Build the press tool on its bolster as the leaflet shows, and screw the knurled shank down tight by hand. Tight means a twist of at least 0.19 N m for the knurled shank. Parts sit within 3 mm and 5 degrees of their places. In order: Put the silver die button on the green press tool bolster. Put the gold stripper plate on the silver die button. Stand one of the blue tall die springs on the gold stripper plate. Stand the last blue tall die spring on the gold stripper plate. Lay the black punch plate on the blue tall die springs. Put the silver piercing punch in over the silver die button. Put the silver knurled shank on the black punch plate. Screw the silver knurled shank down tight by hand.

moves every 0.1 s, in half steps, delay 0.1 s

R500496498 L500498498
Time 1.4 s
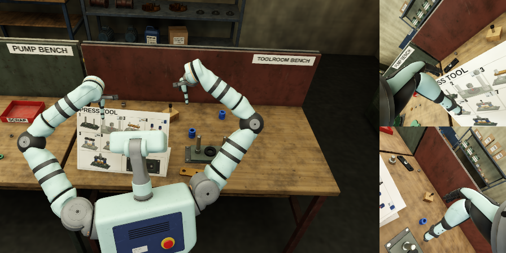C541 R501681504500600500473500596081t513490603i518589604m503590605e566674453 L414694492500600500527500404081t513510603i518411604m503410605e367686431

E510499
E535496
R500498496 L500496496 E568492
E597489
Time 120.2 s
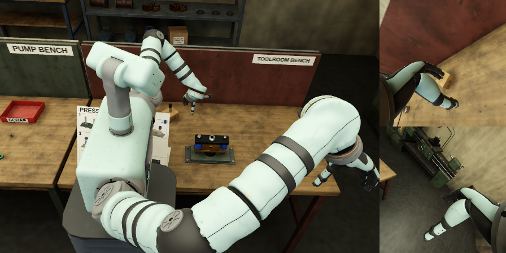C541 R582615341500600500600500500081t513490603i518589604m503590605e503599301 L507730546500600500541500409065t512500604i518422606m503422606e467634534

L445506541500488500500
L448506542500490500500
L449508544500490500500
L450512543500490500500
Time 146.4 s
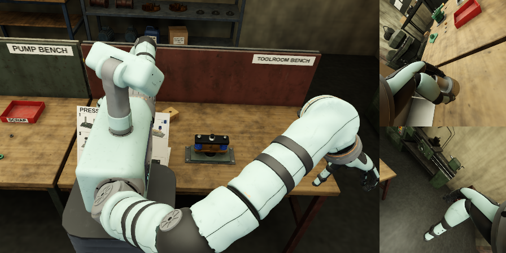C541 R581615341500600500600500499081t513490603i518589604m503590605e503600301 L400742548500600501584499555037t513487604i519437605m504438606e459640536

L570466512499494498500
L570470512499494498500
L571472510500494500500
L574472510500494500500
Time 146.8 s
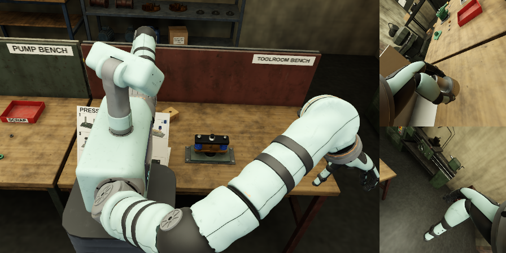C541 R581615341500600500600500500081t513490603i518589604m503590605e503600301 L415735550500600500581500558037t513487604i519437605m504438606e459629533

L574476506499492498500
L573480504499490498500
L573480501500490500500
L573478501500490500500
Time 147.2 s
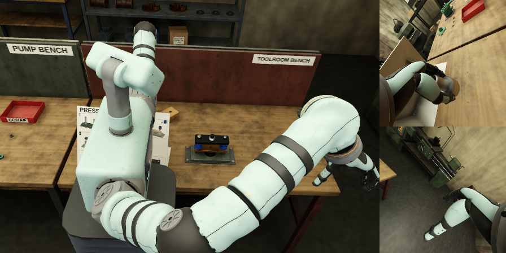C541 R582615341500600500600500500081t513490603i518589604m503590605e503600301 L432731552500600500578500563037t513487604i519437605m504438606e460624530

L573480501501490497500
L574482499501488497500
L576482498499486498500
L576482498500486500500
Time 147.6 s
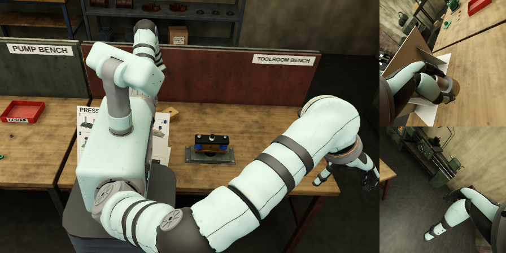C541 R582615341500600500600500500081t513490603i518589604m503590605e503600301 L449727552500600501572500569037t513487604i519437605m504438606e460621529

L574484499500488500500
L572486500499486498500
L572488500499484498500
L575488500501484497500
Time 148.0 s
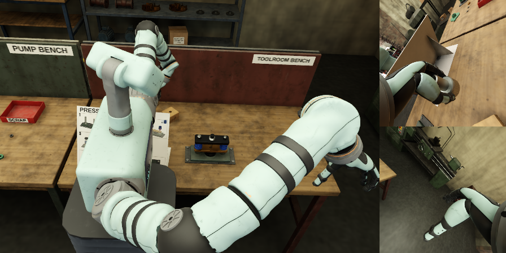C541 R582615341500600500600500500081t513490603i518589604m503590605e503600301 L466725552499600500565500576037t513487604i519437605m504438606e462623530

L576488498502482499500
L575486496500482500500
L574486490499482498500
L571488484501480497500
